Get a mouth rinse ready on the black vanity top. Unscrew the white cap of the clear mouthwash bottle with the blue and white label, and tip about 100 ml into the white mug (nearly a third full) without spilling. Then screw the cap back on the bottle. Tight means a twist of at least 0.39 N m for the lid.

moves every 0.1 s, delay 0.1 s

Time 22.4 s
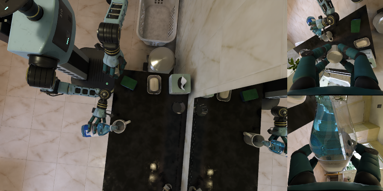C585 R428772221473510404474403497066t519456631i519538631m481539631r481456631e368751286 L468703294496589455555539573014t519514630i519484631m481484631r481514630e469694383

R499496502499500503500
R499496502
R499496501499500502500
R499496501499500502500
R499496501500500503500
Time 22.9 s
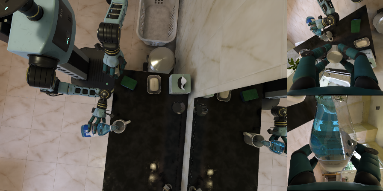C585 R428771222473508404478403498066t519456631i519538631m481539631r481456631e368751285 L468703294496589455555539573014t519514630i519484631m481484631r481514630e469694383

R499496501500500503500
R499496501
Lm499507497r499494498
R499497502
hold
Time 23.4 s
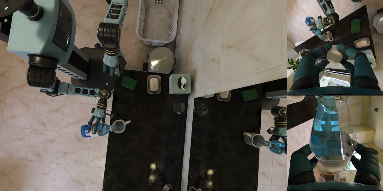C585 R428770221473507404481402498066t519456631i519538631m481539631r481456631e368751285 L468703294496589455555539573014t519514630i519484631m481484631r481514630e469694383

hold
hold
hold
hold
hold
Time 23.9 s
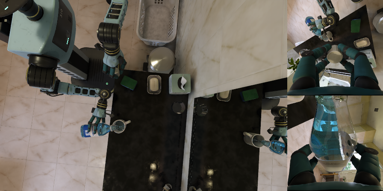C585 R428770222473507404481402498066t519456631i519538631m481539631r481456631e368751285 L468703294496589455555539573014t519514630i519484631m481484630r481514630e469694383

hold
hold
hold
hold
R499498501500500501500
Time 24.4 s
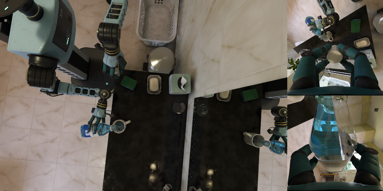C585 R428770222473507404481402498066t519456631i519538631m481539631r481456631e368751285 L468703294496589455555539573014t519514630i519484631m481484630r481514630e469694383

R499497501
hold
R499497501499500501500
hold
R499497501499500502500
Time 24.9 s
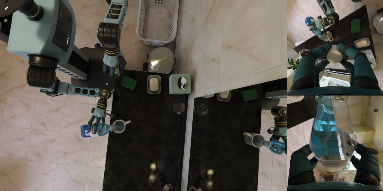C585 R428770221473507404482402498066t519456631i519538631m481539631r481456631e368751285 L468703294496589455555539573014t519514630i519484631m481484630r481514630e469694383

hold
hold
hold
hold
hold
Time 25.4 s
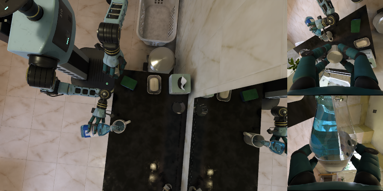C585 R428769221473506404484401499066t519456631i519538631m481539631r481456631e368751285 L468703294496589455555539573014t519514630i519484631m481484630r481514630e469694383

hold
hold
hold
hold
Li499509496m499507498r499494498
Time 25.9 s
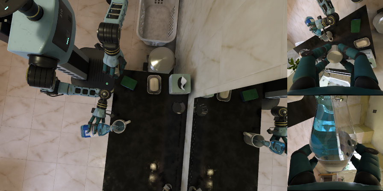C585 R428769221473506404484401499066t519456631i519538631m481539631r481456631e368751285 L468703294496589455555539573014t519514630i519484631m481484630r481514630e469694383

hold
hold
hold
hold
hold
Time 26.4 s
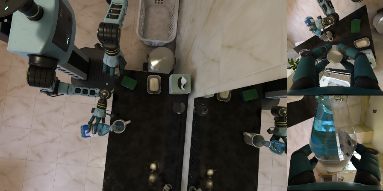C585 R428769221473506404484401499066t519456631i519538631m481539631r481456631e368751285 L468703294496589455555539573014t519514630i519484630m481484630r481515630e469694383

R499499502500500499500
R499501502501500496500
R500504502501500493500
R501506501501500489500e501500499 Lt500494498i499509497m499506498r499494498
R502507501502500486500 Li499509497m499506498r499493498
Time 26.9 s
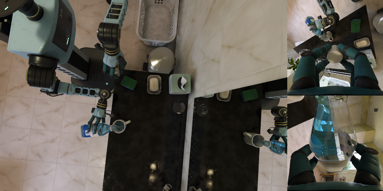C585 R428770222473508404480402498066t519456631i519538631m481539631r481456631e368751285 L468703294496589455555539573014t519514630i519484630m481484630r481515630e469694383

R503504502502500483500 Li499509497m499506498r499493498
R504501502502500481500
R505498502502500483500
R504497502502500486500
R503496502501500491500
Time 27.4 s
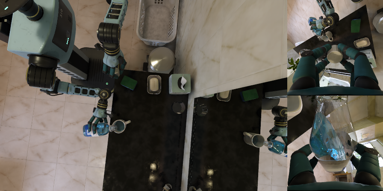C585 R430773222476516404458410495066t519456631i519538631m481539631r481456631e368751286 L468703294496589455555539573013t520514630i519484630m481484630r481515630e469694384

hold
hold
hold
hold
hold
